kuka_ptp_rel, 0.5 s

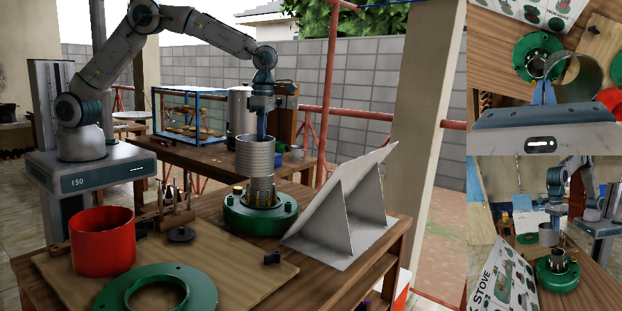R joints -28 38 13 77 -9 66 19, 543 347 1086, 0 0 -100, 38 -93 0, 3. Torso joints 591. Camera 1156 -418 1279, -67 70 -26, 72 69 2

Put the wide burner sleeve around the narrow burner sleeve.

PTP_REL {A1 -6.95, A2 4.38, A3 0.08, A4 -5.43, A5 -0.80, A6 1.08, A7 6.55}
GRIP(0.0)
